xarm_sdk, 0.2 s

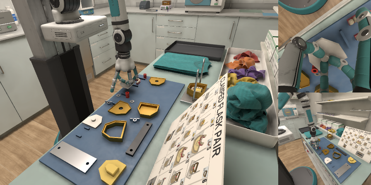R 390 -55 52, 0 0 -100, 100 -10 0, 14, tips 0 -13 132, 90 -29 145, 9 12 132, -10 12 132, -94 -31 143. Base. Camera 739 -759 496, -31 78 -54, 94 35 -4
arm.set_servo_cartesian([390.1, -55.4, 52.5, 179.9, 0.2, 84.3])
arm.set_gripper_position(73)
arm.move_thumb(0.0, -13.4, 132.0)
arm.move_index(90.2, -29.2, 144.9)
arm.move_middle(8.9, 12.4, 132.2)
arm.move_ring(-10.0, 12.2, 132.5)
arm.move_little(-93.9, -30.7, 143.3)
base.move(0.0, 0.0, 0.0)

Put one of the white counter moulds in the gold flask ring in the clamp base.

arm.set_servo_cartesian([391.1, -54.9, 57.6, 180.0, 0.2, 84.3])
arm.set_gripper_position(0)
arm.move_thumb(0.0, -5.9, 126.5)
arm.move_index(89.2, -28.9, 145.2)
arm.move_middle(3.4, 5.9, 126.6)
arm.move_ring(-4.0, 5.7, 127.0)
arm.move_little(-92.4, -29.7, 143.8)
